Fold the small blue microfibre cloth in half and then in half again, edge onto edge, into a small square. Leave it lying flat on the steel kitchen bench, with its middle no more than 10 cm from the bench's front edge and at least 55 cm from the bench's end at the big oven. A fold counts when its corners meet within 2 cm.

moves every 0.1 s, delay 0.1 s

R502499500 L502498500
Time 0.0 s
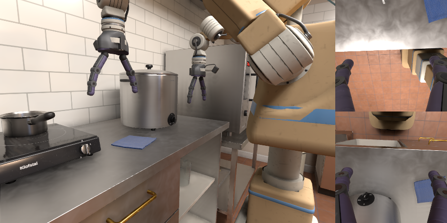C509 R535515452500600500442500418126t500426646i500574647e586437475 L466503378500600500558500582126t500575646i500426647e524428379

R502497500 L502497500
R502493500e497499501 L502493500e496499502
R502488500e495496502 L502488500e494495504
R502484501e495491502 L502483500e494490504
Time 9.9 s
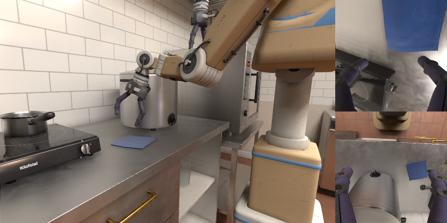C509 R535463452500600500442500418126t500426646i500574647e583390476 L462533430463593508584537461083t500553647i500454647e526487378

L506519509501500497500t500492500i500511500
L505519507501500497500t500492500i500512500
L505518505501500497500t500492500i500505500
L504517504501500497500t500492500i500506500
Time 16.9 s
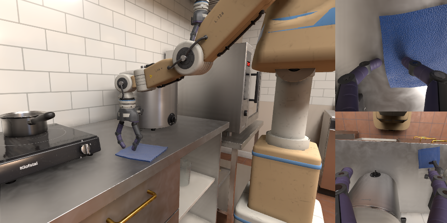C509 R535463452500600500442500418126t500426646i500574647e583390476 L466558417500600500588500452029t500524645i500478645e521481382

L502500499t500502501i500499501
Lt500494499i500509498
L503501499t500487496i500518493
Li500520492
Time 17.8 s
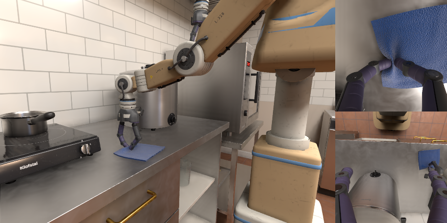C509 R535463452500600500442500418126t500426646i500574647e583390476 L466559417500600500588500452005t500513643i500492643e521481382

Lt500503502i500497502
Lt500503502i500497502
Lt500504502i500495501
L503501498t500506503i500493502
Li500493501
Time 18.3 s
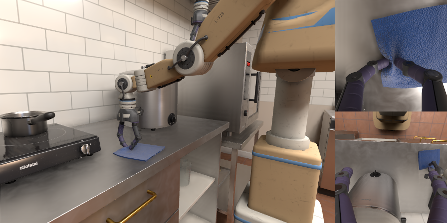C509 R535463452500600500442500418126t500426646i500574647e583390476 L466558417500600500588500452009t500513643i500488645e521481382

Lt500507503
Lt500508503i500495501
L504501498t500502502i500503500
Lt500497500i500512497
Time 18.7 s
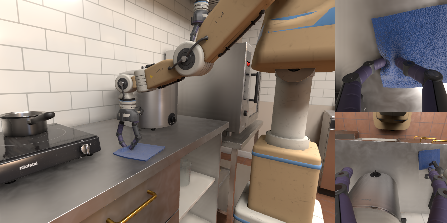C509 R535463452500600500442500418126t500426646i500574647e583390476 L466558417500600500588500452016t500515644i500482646e521481382

L504502498t500491497i500520492
Lt500490496i500518492
Lt500489496i500518492
Li500517492
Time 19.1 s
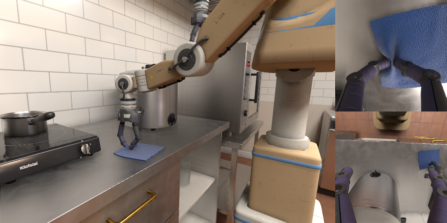C509 R535463452500600500442500418126t500426646i500574647e583390476 L466558416500600500588500452002t500510643i500491644e522482382

L503501498t500485493i500524487
Lt500483492i500526485
L504501498
Lt500483492i500527485
Li500527484
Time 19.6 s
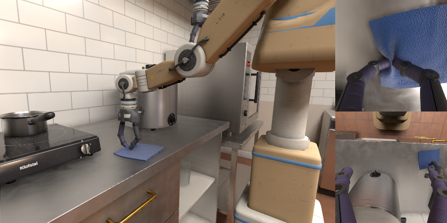C509 R535463452500600500442500418126t500426646i500574647e583390476 L467558416500600500588500452002t500509643i500491644e522482382

L503502498
hold
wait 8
L504490497502500505500
L508481495505500509500
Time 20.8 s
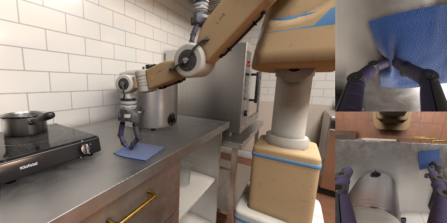C509 R535463452500600500442500418126t500426646i500574647e583390476 L467558416500600500588500452002t500509643i500491644e522482382

L512478493507500511500t500483491i500528484
L516479491507500511500
L519481490506500511500
L521485489506500511500
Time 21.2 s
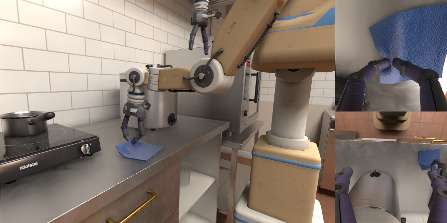C509 R535463452500600500442500418126t500426646i500574647e583390476 L470551414485598509587517453001t500509643i500491645e534495371

L522491489506500511500t500482491
L524495488507500511500
L523500488507500511500i500529483
L522504489506500511500
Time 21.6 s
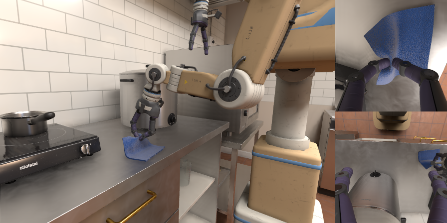C509 R535463452500600500442500418126t500426646i500574647e583390476 L479546409469593518582535456001t500509643i500491645e547502358

L519508490506500511500
L515511491506500511500i500530482
L512515493504500508500
L508515496i500529482
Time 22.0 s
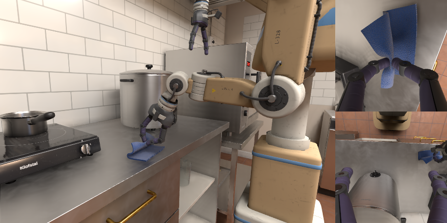C509 R535463452500600500442500418126t500426646i500574647e583390476 L486550405456586527575552460001t500508643i500491645e568504353

L505510498501499501500t500488495i500522488
Lt500499500i500506497
L502498500500500500500t500507502i500495501
Lt500510502i500491501
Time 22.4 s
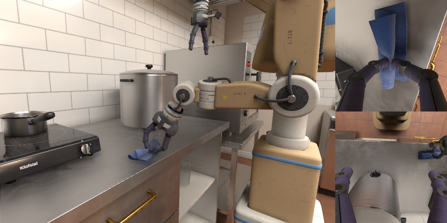C509 R535463452500600500442500418126t500426646i500574647e583391476 L488555404453584528574555461003t500509644i500490646e573503353

L502497500t500510502i500490501
L503496499t500507501
L503496498i500496500
L504497498t500505500i500495500
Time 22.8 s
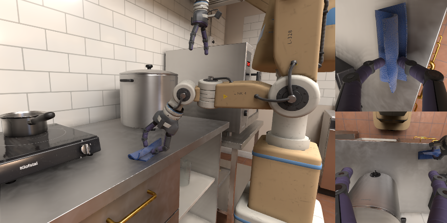C509 R535463452500600500442500418126t500426646i500574647e583390476 L488554403453584528574555461023t500520646i500481647e573503353

L507497497
L511496495t500504500i500495500
L514497493
L514496492
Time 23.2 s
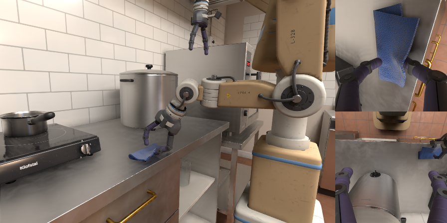C509 R535463452500600500442500418126t500426646i500574647e583391476 L490553402453584528574555461033t500525646i500476647e576502351

L513492492
L511488494500501500500t500493500i500506500
L507489497497507500500t500497499i500504499
L503492499494513499500t500490497i500515496
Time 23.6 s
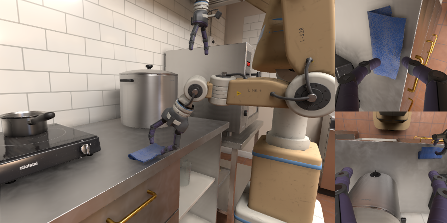C509 R535463452500600500442500418126t500426646i500574647e583391476 L496550399453584528574555461033t500524646i500475647e580502347

L499493501493516498500t500495500i500505500
L498493501493516498500t500497501
L498492502493517498500t500498502i500501502
L498492502493517498500t500495498i500508497
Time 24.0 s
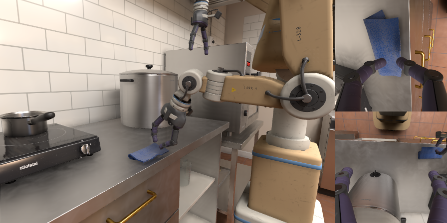C509 R535463452500600500442500418126t500426646i500574647e583391476 L496547399461587529564549441017t500517646i500483646e575503346

L497492504493517498500t500486494i500521491
L495493505493516498500t500496499i500505499
L494494505493516497500t500494499i500507498
L494495505493516497500t500506503i500491504
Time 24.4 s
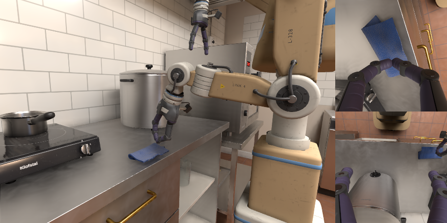C509 R535463452500600500442500418126t500426646i500574647e583391476 L494545400471591528548540422000t500509643i500495642e570503352

L494495506494517498500
L493496506494517498500
L493498506493516498500
L493498506492516499500
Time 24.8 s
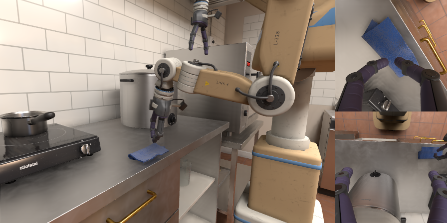C509 R535463452500600500442500418126t500426646i500574647e583390476 L491544402481595525528530409011t500514646i500487646e562503359

L493498506493517499500
L494499506494516498500
L494500506493516498500
L494500506493516498500
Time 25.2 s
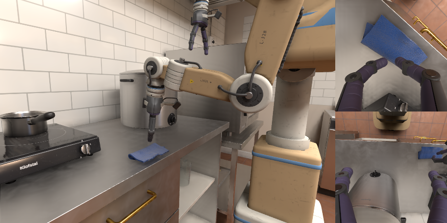C509 R535463452500600500442500418126t500426646i500574647e583390476 L487544405489598519505520402012t500515646i500486646e553502362

L495500506493517498500
L496500505493517498500
L496501504493516498500
L496501504493516498500
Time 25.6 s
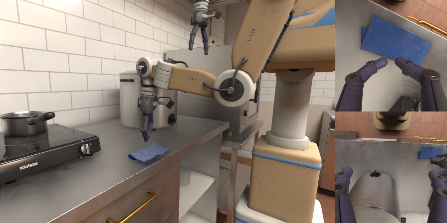C509 R535463452500600500442500418126t500426646i500574647e583390476 L485545407496600509478508403012t500515646i500486646e542499366

L498501504494516498500
L499502503494515499500
L500501501496510499500
hold
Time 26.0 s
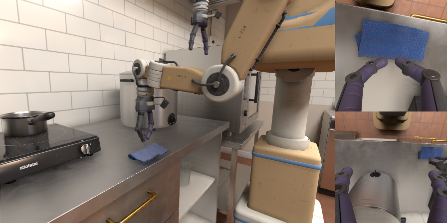C509 R535463452500600500442500418126t500426646i500574647e583390476 L483546408500600501458500409012t500515646i500486646e538497368

hold
L502498500
L502498501500501501500t500499500
L505498504499507502500t500496498i500506498
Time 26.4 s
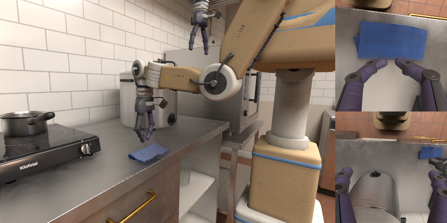C509 R535463452500600500442500418126t500426646i500574647e583390476 L483546408500600500455500410012t500515646i500486646e537497368

L508498506498513503500t500499500i500500501
L510499508498516503500t500496499i500506498
L511499510498517503500t500492497i500511495
L513499511498518503500t500499500i500502499
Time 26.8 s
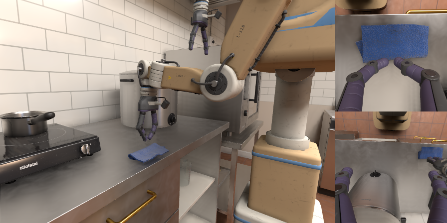C509 R535463452500600500442500418126t500426646i500574647e583390476 L485546410496600498442496419007t500512645i500489646e538497368

L514499511498517503500t500504502i500495503
L514501512497517503500i500494503
L514503512497517503500t500502501
L513505511498517503500
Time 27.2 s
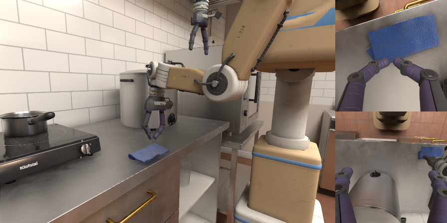C509 R535463452500600500442500418126t500426646i500574647e583390476 L490547415491599495423490437006t500512646i500489646e539498368

L512507510498516503500
L510509508498517503500
L507509505498517503500
L505509503498517503500
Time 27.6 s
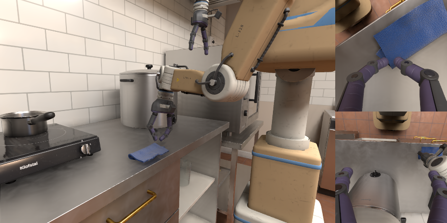C509 R535463452500600500442500418126t500426646i500574647e583390476 L495551420485599495410484459008t500512646i500488646e539498367

L503508502499515502500
L502504500499509501500
hold
L502498500500501500500
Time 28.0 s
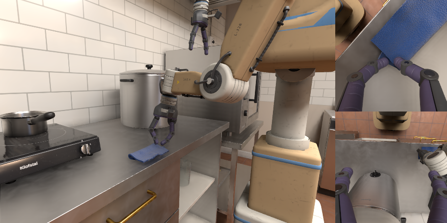C509 R535463452500600500442500418126t500426646i500574647e583390476 L496554421480598496404480479008t500512646i500488646e538498364

hold
L501499500
L501504500
L501508500
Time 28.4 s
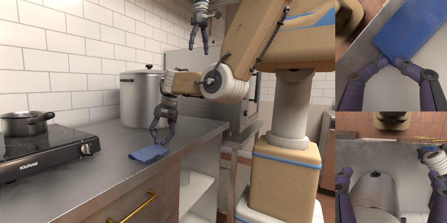C509 R535463452500600500442500418126t500426646i500574647e583390476 L496554421480598496404480479008t500512646i500488646e538498364

L501506500
L501502500
L501501500
L501501500
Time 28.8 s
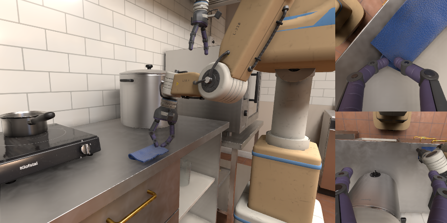C509 R535463452500600500442500418126t500426646i500574647e583390476 L496557421481598496404480479007t500512646i500489646e537498364

hold
L500500499501501500500t500502500i500496501
L500501500501506499500
L499501500500512498500t500504500i500494502
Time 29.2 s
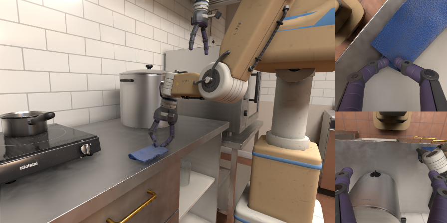C509 R535463452500600500442500418126t500426646i500574647e583390476 L495558421481598497403481483008t500513646i500489645e537498364

L499500501500514497500t500504500i500493502
L499500501500513497500t500505500i500490502
L499501501500511498500t500505500i500490502
L499501501500510498500t500506500i500488502
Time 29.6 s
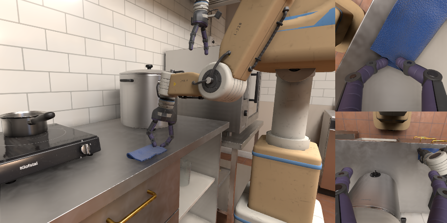C509 R535463452500600500442500418126t500426646i500574647e583390476 L495558421484599500401484499014t500517645i500487645e537497365

L499500501500509498500t500505501i500488503
L499500501500509498500t500506501i500486503
L500501501500508499500i500487503
L500501501500507499500t500506500i500485503
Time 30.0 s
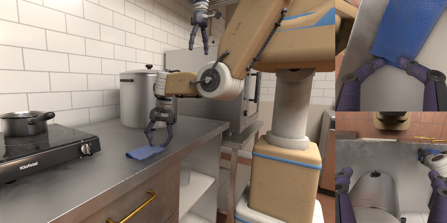C509 R535463452500600500442500418126t500426646i500574647e583390476 L493558422487599502402487513025t500523646i500481645e535497366

L500501501500506499500
L500501501499506498500i500486503
Lt500498500i500499501
L503501500500501500500t500491498i500511498
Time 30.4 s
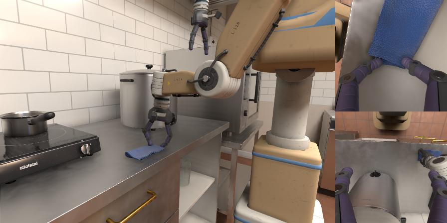C509 R535463452500600500442500418126t500426646i500574647e583390476 L492557422490599502403489520033t500526646i500477646e534496368

Lt500484495i500521493
Lt500483494i500523491
L501499500t500491498i500512496
Lt500497501i500503501
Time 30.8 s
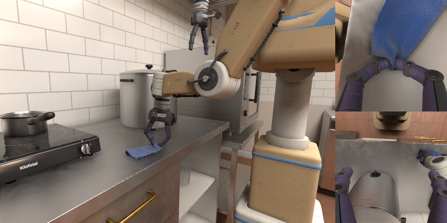C509 R535463452500600500442500418126t500426646i500574647e583390476 L493558422489599503403489521004t500513642i500493641e534496368

Lt500499501i500500501
Lt500500501i500499501
L501498500i500499502
Lt500502501i500496502
L502498500t500506501i500491502
Lt500512502i500485502
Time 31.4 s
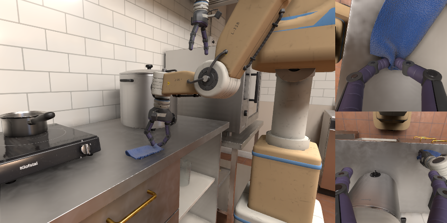C509 R535463452500600500442500418126t500426646i500574647e583390476 L493558423489599503403489521009t500515644i500489645e535496368

L502498499t500508502i500489502
Lt500511501i500485501
Lt500509500i500486501
Lt500508500i500487501
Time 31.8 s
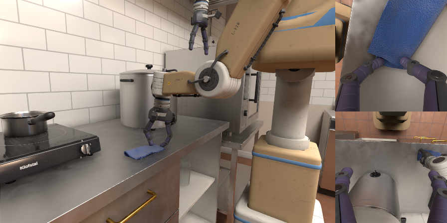C509 R535463452500600500442500418126t500426646i500574647e583390476 L493557422489599503403489521030t500525646i500479646e535496368

Lt500505500i500489501
Lt500501500i500495501
Lt500494499i500507500
Lt500486497i500518496
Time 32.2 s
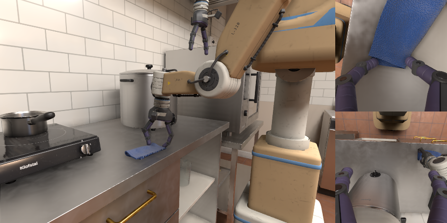C509 R535463452500600500442500418126t500426646i500574647e583390476 L493557422489599503403489521046t500533646i500470646e535496368

Lt500480494i500527491
Lt500486496i500520494
Lt500494499i500507499
Lt500499502i500499503
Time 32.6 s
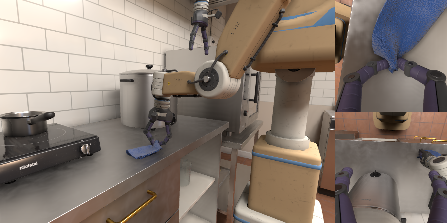C509 R535463452500600500442500418126t500426646i500574647e583390476 L493557422489599503403489521007t500515642i500492640e535496368

Lt500500502i500497503
Lt500501502i500497503
hold
Li500498502
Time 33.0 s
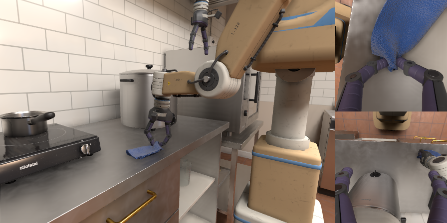C509 R535463452500600500442500418126t500426646i500574647e583390476 L493557422489599503403489521012t500516645i500488645e535496368

hold
Li500498501
L501496500t500504501i500495501
L501493500t500510501i500488501
L502492500t500513501i500484501
L502491500t500510500i500487500
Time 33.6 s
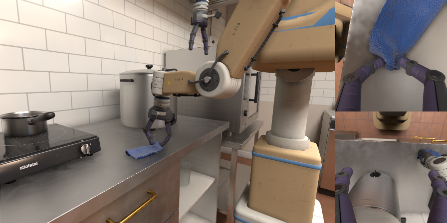C509 R535463452500600500442500418126t500426646i500574647e583390476 L493556422489599503403489521027t500523646i500480646e535496368

L501491500
L501491500t500502500
L501490500
L502490500
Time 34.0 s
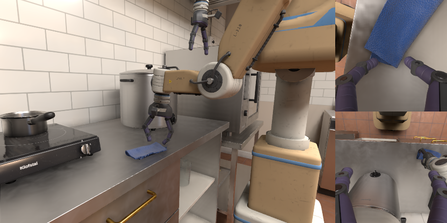C509 R535463452500600500442500418126t500426646i500574647e583390476 L493553422489599503403489521044t500531646i500470646e537496370

L502488500
L502488500
L501492500
hold
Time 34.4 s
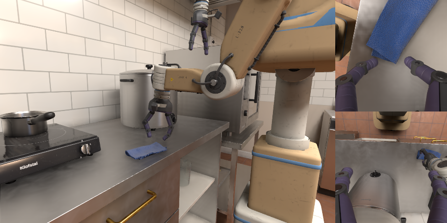C509 R535463452500600500442500418126t500426646i500574647e583390476 L493549422489599503403489521045t500531646i500470646e539496372

L501498500
hold
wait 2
L500497498500493499500t500488500i500512500
L498496497500486499500
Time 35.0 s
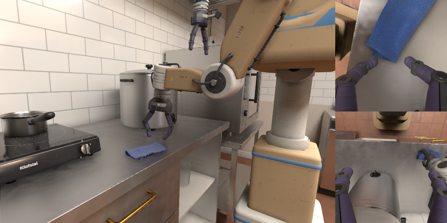C509 R535463452500600500442500418126t500426646i500574647e583390476 L493548422490599502402490517039t500528646i500472646e539496372

L497495496501483499500t500488500i500512500
L496495495501483498500t500497499i500504499
L495495494500482498500t500489496i500515495
L494495493500482499500t500497499i500503499
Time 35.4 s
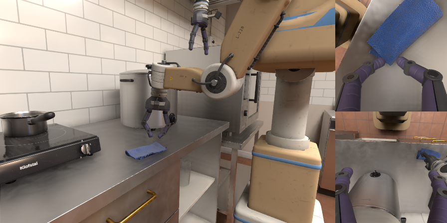C509 R535463452500600500442500418126t500426646i500574647e583390476 L490547420492600501401492491014t500515645i500485645e539496373

L494495493500483499500t500491497i500513495
L494495493501483498500t500502502i500497503
L494496492501483498500t500497500i500505499
L494496492500483499500t500505502i500494503
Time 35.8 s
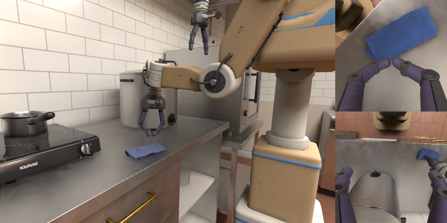C509 R535463452500600500442500418126t500426646i500574647e583390476 L487546417495600500405495468004t500511644i500491644e538495373

L494497493500483499500
L494497493500483498500
L494498493500483498500t500501501
L495498494501483499500
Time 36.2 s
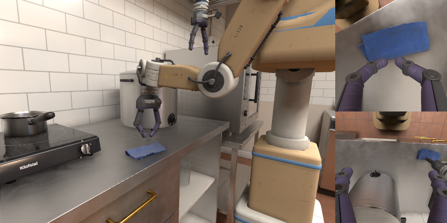C509 R535463452500600500442500418126t500426646i500574647e583390476 L484545414498600499416498445012t500515646i500487646e537495373

L496499495501482499500
L497499496500484499500
L499498498500491499500
L501498499
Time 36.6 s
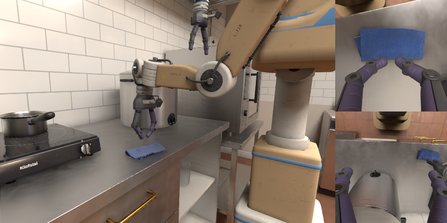C509 R535463452500600500442500418126t500426646i500574647e583390476 L482545412500600500432500427012t500515646i500486646e535495372

hold
hold
L500504503
L498510505
L497515505
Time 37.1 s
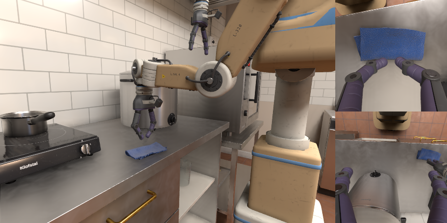C509 R535463452500600500442500418126t500426646i500574647e583390476 L482546412500600500432500426012t500515646i500486646e535494372

L498517505
L499516504
L500514502500501501500
L501510501
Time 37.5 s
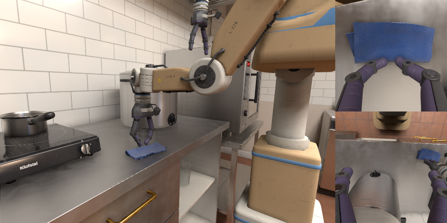C509 R535463452500600500442500418126t500426646i500574647e583390476 L480554414500600500432500426012t500515646i500486646e531493371

L502507500
hold
Li500499501
hold
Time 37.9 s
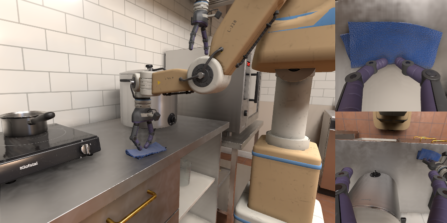C509 R535463452500600500442500418126t500426646i500574647e583390476 L480557415499600500432499427011t500514646i500487646e530493370

L502499499
L502491499
L502483500t500507500i500492501
L504481501499500501500t500517500i500482500
L507483502498500502500t500514500i500485500
